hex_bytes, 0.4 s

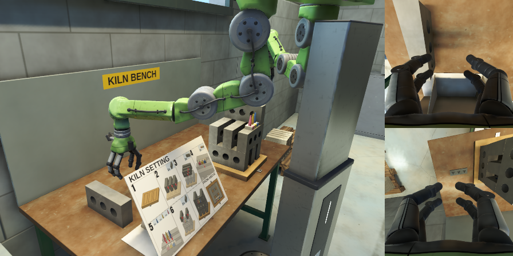R 438 280 1521, 0 100 0, -67 0 -74, 24, tips 18 -20 146, 18 20 146, -18 23 147, -18 -23 146. L -250 522 892, 1 100 1, 57 -1 82, 66, tips 19 41 146, 18 -41 146, -18 -41 146, -18 41 147. Base. Camera 681, 1 35 94, 100 -3 0

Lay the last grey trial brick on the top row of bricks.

7FE80B7FB800800800CF780080080080080080080080080080080080084A47D89480080080079D800800800800800800800800800800800800800800800
